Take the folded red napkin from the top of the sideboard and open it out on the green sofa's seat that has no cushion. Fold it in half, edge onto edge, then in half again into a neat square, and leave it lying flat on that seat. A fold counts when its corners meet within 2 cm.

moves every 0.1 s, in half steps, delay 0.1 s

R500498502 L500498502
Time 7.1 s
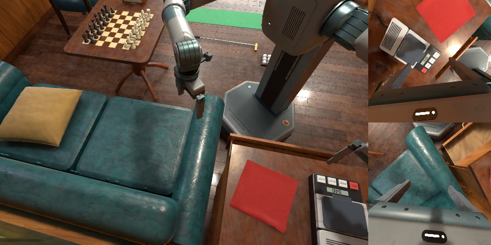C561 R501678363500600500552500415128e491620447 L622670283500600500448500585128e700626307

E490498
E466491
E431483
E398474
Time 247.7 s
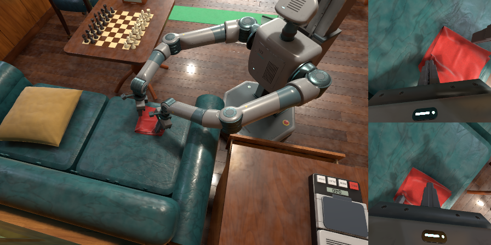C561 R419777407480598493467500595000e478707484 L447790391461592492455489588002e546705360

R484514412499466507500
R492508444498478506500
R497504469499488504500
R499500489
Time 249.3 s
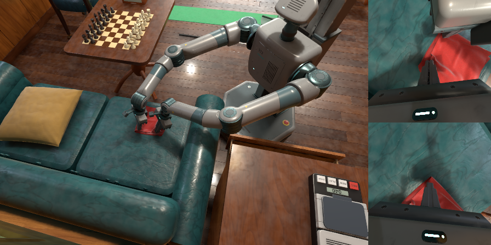C561 R419789395478597489453500588000e481713473 L447790391461592492455489588002e546705360

R503512500
hold
hold
hold
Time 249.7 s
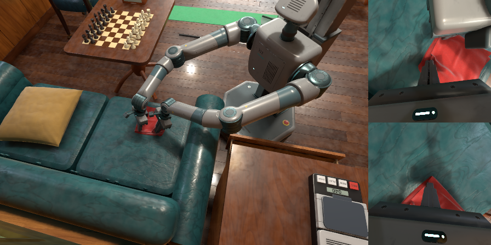C561 R420790395478597489453500588000e482714473 L447790391461592492455489588002e546705360

hold
R499500502
R496500502
R490500502
R485498503
R482498503
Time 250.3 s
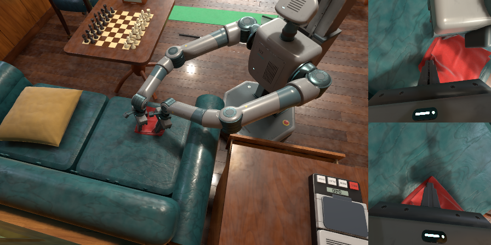C561 R418791395478597489453500588000e482714472 L447790391461592492455489588002e546705360

R481498505
R483498504
R486498504
hold
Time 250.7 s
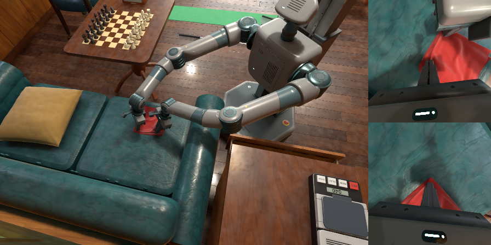C561 R415791396479597488453500588000e483714470 L447790391461592492455489588002e546705360

hold
hold
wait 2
R502488501
R500480500
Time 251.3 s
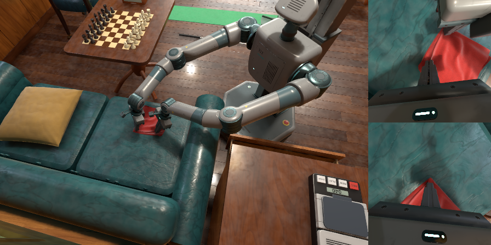C561 R414790396478597489453500588000e483714469 L447790391461592492455489588002e546705360

R491474495497500503500
R483474489498500506500
R477484484496500507500
R477494484496500507500
